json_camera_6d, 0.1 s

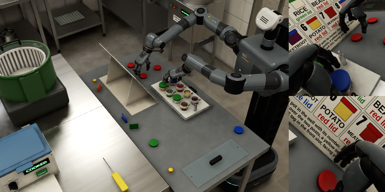R -10 -163 2076, 3 73 68, -76 46 -46, 66, tips 16 6 124, 27 88 125, 6 88 125, -13 40 67. L 183 -104 1982, -4 52 85, 99 -6 9, 57, tips 17 -10 123, 27 -83 124, 6 -83 124, -13 -41 63. Base. Camera 1349, -3 -73 -68
{"right": {"position": [-0.010, -0.163, 2.076], "rotation": [0.652, 0.505, -0.566, -0.758, 0.463, -0.460], "gripper": 0.066, "thumb": [0.016, 0.006, 0.124], "index": [0.027, 0.088, 0.125], "middle": [0.006, 0.088, 0.125], "ring": [-0.013, 0.040, 0.067]}, "left": {"position": [0.183, -0.104, 1.982], "rotation": [-0.098, -0.853, 0.513, 0.994, -0.061, 0.088], "gripper": 0.057, "thumb": [0.017, -0.010, 0.123], "index": [0.027, -0.083, 0.124], "middle": [0.006, -0.083, 0.124], "ring": [-0.013, -0.041, 0.063]}, "base": [0.000, 0.000, 0.000]}

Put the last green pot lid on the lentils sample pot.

{"right": {"position": [-0.010, -0.163, 2.076], "rotation": [0.652, 0.505, -0.566, -0.758, 0.463, -0.460], "gripper": 0.066, "thumb": [0.017, 0.005, 0.124], "index": [0.028, 0.088, 0.125], "middle": [0.006, 0.088, 0.125], "ring": [-0.013, 0.041, 0.066]}, "left": {"position": [0.181, -0.117, 1.967], "rotation": [-0.098, -0.853, 0.513, 0.994, -0.060, 0.089], "gripper": 0.057, "thumb": [0.017, -0.010, 0.123], "index": [0.027, -0.083, 0.124], "middle": [0.006, -0.083, 0.124], "ring": [-0.013, -0.041, 0.066]}, "base": [0.000, 0.000, 0.000]}
